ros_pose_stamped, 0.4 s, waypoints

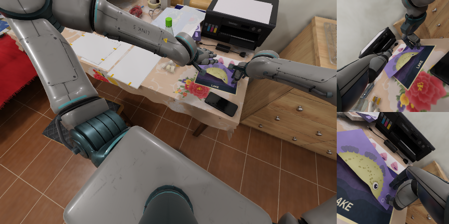R 643 -28 775, 0 0 -100, 98 20 0, 23, tips 15 29 122, 21 67 123, 4 67 123, -12 67 120, -27 69 108. L 520 136 848, 16 -3 -99, -97 20 -16, 26, tips 55 -104 74, 27 -141 91, 4 -150 97, -17 -141 93, -40 -120 81. Camera 99 34 1266, 35 23 -91, 55 -84 0
right_pose: {position: {x: 0.6432, y: -0.0278, z: 0.7751}, orientation: {x: -0.634, y: -0.773, z: -0.003, w: 0.000}}
right_gripper: {position: 0.0230}
right_thumb: {thumb_x: 0.0148, thumb_y: 0.0287, thumb_z: 0.1217}
right_index: {index_x: 0.0209, index_y: 0.0668, index_z: 0.1232}
right_middle: {middle_x: 0.0044, middle_y: 0.0667, middle_z: 0.1226}
right_ring: {ring_x: -0.0124, ring_y: 0.0668, ring_z: 0.1195}
right_little: {little_x: -0.0272, little_y: 0.0688, little_z: 0.1078}
left_pose: {position: {x: 0.5202, y: 0.1356, z: 0.8478}, orientation: {x: -0.631, y: 0.772, z: -0.063, w: 0.052}}
left_gripper: {position: 0.0265}
left_thumb: {thumb_x: 0.0554, thumb_y: -0.1038, thumb_z: 0.0744}
left_index: {index_x: 0.0271, index_y: -0.1410, index_z: 0.0913}
left_middle: {middle_x: 0.0044, middle_y: -0.1496, middle_z: 0.0971}
left_ring: {ring_x: -0.0174, ring_y: -0.1411, ring_z: 0.0927}
left_little: {little_x: -0.0398, little_y: -0.1196, little_z: 0.0812}

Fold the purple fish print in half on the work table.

right_pose: {position: {x: 0.6433, y: -0.0280, z: 0.7715}, orientation: {x: -0.634, y: -0.773, z: -0.003, w: 0.001}}
right_gripper: {position: 0.0241}
right_thumb: {thumb_x: 0.0163, thumb_y: 0.0279, thumb_z: 0.1218}
right_index: {index_x: 0.0209, index_y: 0.0667, index_z: 0.1232}
right_middle: {middle_x: 0.0044, middle_y: 0.0674, middle_z: 0.1228}
right_ring: {ring_x: -0.0124, ring_y: 0.0667, ring_z: 0.1195}
right_little: {little_x: -0.0271, little_y: 0.0687, little_z: 0.1078}
left_pose: {position: {x: 0.5227, y: 0.0558, z: 0.8024}, orientation: {x: -0.630, y: 0.772, z: -0.063, w: 0.051}}
left_gripper: {position: 0.0263}
left_thumb: {thumb_x: 0.0548, thumb_y: -0.1041, thumb_z: 0.0744}
left_index: {index_x: 0.0270, index_y: -0.1406, index_z: 0.0920}
left_middle: {middle_x: 0.0043, middle_y: -0.1493, middle_z: 0.0973}
left_ring: {ring_x: -0.0178, ring_y: -0.1410, ring_z: 0.0926}
left_little: {little_x: -0.0394, little_y: -0.1199, little_z: 0.0812}
